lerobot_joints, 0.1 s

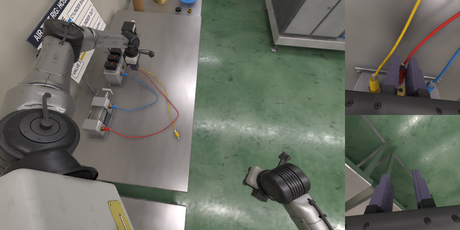R joints 65 28 -85 111 64 -90 56, 441 -63 177, 5 2 -100, 43 -90 0, 34. L joints 46 76 -84 59 -82 55 -59, 358 722 55, -4 3 -100, -63 -77 0, 14. Torso joints 491. Base. Head 58 64. Camera 193 53 769, 23 37 -90, 85 -53 0
{"right_j1.pos": 64.8, "right_j2.pos": 28.2, "right_j3.pos": -84.6, "right_j4.pos": 110.6, "right_j5.pos": 64.4, "right_j6.pos": -89.8, "right_j7.pos": 55.6, "right_grip.pos": 36, "left_j1.pos": 46.2, "left_j2.pos": 75.8, "left_j3.pos": -84.1, "left_j4.pos": 58.6, "left_j5.pos": -81.5, "left_j6.pos": 55.1, "left_j7.pos": -59.0, "left_grip.pos": 14, "t1.pos": 490.8, "forward.pos": 0.0, "left.pos": 0.0, "turn_left.pos": 0.0, "pan.pos": 58.0, "tilt.pos": 63.9}

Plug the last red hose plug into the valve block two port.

{"right_j1.pos": 64.8, "right_j2.pos": 28.2, "right_j3.pos": -84.6, "right_j4.pos": 110.6, "right_j5.pos": 64.4, "right_j6.pos": -89.8, "right_j7.pos": 55.6, "right_grip.pos": 36, "left_j1.pos": 43.9, "left_j2.pos": 78.1, "left_j3.pos": -83.6, "left_j4.pos": 60.6, "left_j5.pos": -78.1, "left_j6.pos": 52.1, "left_j7.pos": -61.2, "left_grip.pos": 0, "t1.pos": 490.8, "forward.pos": 0.0, "left.pos": -0.1, "turn_left.pos": 0.0, "pan.pos": 58.0, "tilt.pos": 63.9}
